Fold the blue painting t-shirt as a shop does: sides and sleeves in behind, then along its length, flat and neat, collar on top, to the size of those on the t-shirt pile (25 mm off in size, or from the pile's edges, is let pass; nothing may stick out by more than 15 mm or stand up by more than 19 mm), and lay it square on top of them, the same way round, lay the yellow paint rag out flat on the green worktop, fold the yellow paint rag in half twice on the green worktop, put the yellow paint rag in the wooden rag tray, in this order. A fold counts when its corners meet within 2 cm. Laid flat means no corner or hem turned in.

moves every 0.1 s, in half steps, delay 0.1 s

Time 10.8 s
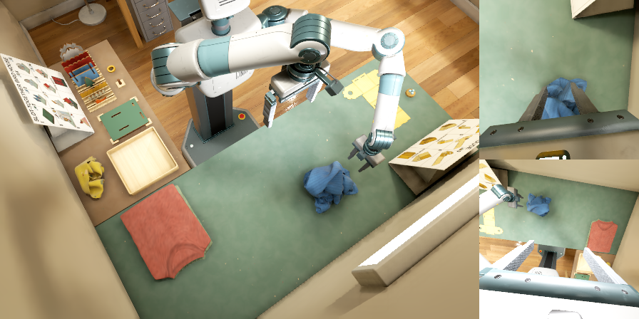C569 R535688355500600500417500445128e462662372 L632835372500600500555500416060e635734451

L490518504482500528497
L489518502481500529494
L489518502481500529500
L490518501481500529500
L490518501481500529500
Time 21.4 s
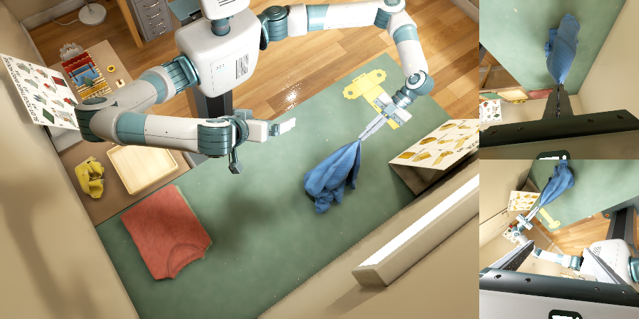C569 R523703356554565553416540537128e408686346 L618775377445569454563499423003e643734494

R483512499529528487500 L484390509493494510500
R483512497529528487500 L484390507493494510500
R483512497530528488500 L484390507493494510500e493470507
R483512497530526488500 L484390507493494510500
R482514495530526488500 L483388508491494511500
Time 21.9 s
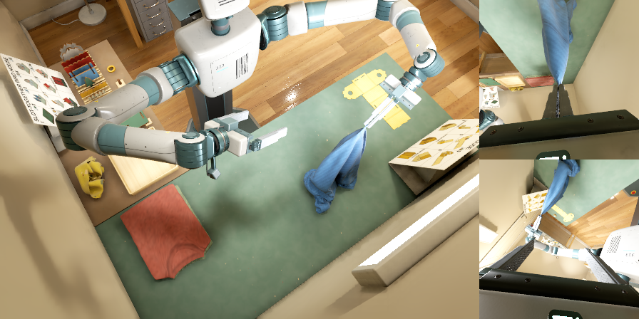C569 R520706355572545552432535564128e392697345 L614749379442562447567499426003e642728497

R482512495529526487500e438564495 L480386508491494511500
R482512495529528487500 L479388506491496511500
R480512494530528488500 L477386505490496510500
R481514491530528488500 L479388503488494511500e492470497
R481514491530528488500 L480388502488494511500
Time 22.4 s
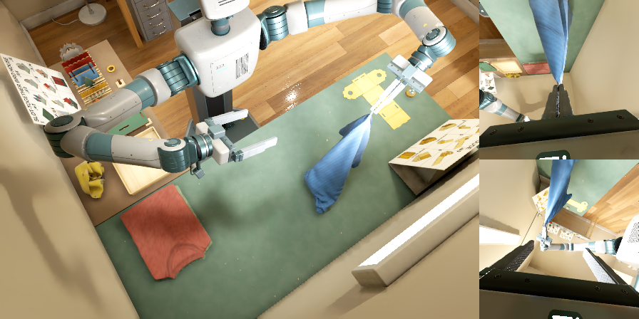C569 R517709354585529545448526581128e378710346 L611728380440555442570500428003e640722498

R482514492529528487500 L480388499487494512500
R480514494529526487500e452568510 L479386498485494511500
R481514491530526488500 L477384496485494511500
R481514491530526488500e457566513 L476384495487494509500e488462487
R479512492527526488500 L475386493488494511500
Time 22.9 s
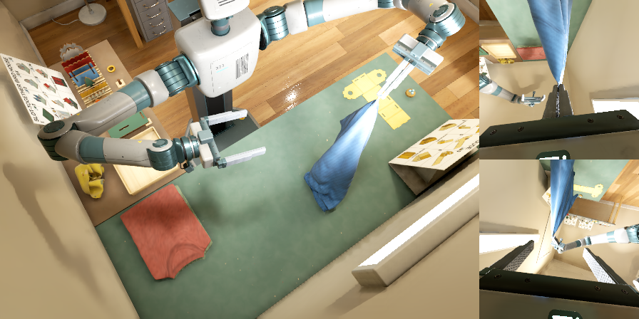C569 R513712352594512531468510594128e367724349 L607704379439544434573499432003e638716496

R485508498519518491500 L475384493487494512500
R490502501510510496500 L475384493487494512500
L476382495485494511500e484460482
Re503504494 L476386495485494511500
L476384495485494511500
